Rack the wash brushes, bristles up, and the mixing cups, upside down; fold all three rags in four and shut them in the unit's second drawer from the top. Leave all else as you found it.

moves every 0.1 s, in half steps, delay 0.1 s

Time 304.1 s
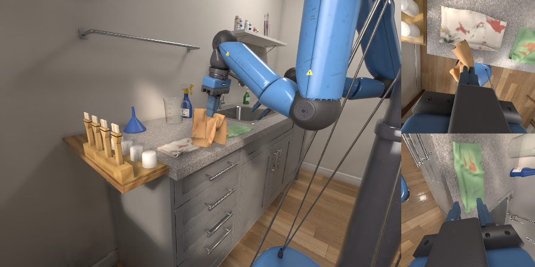C518 R566550465453577543443436551040e671511418 L510539408485598514567500575004e563520344

B473532500
B475529500
B479524500
B483519500
R501502504499500501500 B488514500
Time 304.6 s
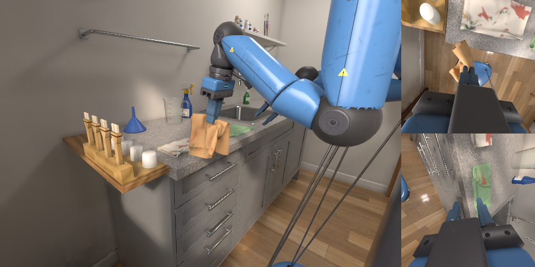C518 R565550444453577543443436551040e671511399 L509539387486598514567499575004e562520325

B493507500
L500500506
hold
hold
hold
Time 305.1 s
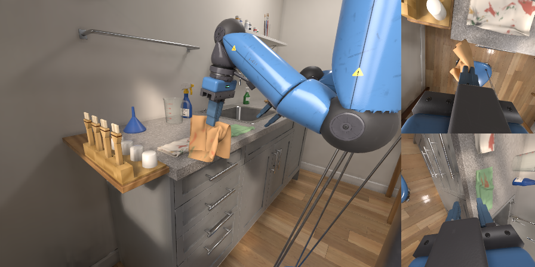C518 R566550441452577543443436552040e671510396 L509539384485598514567500575004e562520322

hold
hold
hold
hold
hold
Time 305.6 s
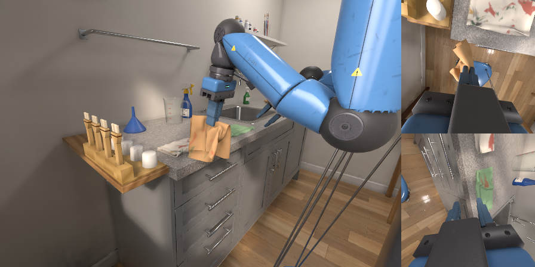C518 R566550441452577543443436552040e671510396 L509539384486598514567499575004e562520322

hold
hold
hold
hold
hold
